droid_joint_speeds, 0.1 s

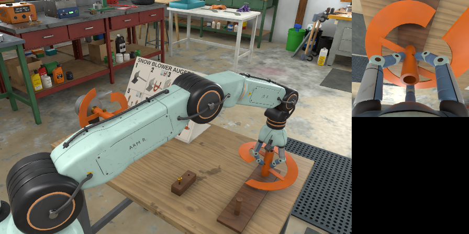R joints 13 59 42 2 70 -90, 651 -153 70, 0 0 -100, 23 97 0, 24, tips 0 -21 145, 17 9 145, -18 10 146. Torso joints 255. Base. Camera -154 -451 694, 64 59 -49, 68 -73 2

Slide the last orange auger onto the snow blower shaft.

[0.00, -0.03, -0.02, 0.00, 0.05, 0.00, 0.94, 0.000, -0.019, 0.009, 0.019, 0.009, 0.012, -0.017, 0.010, 0.013, 0.000, 0.000, 0.000, 0.00]
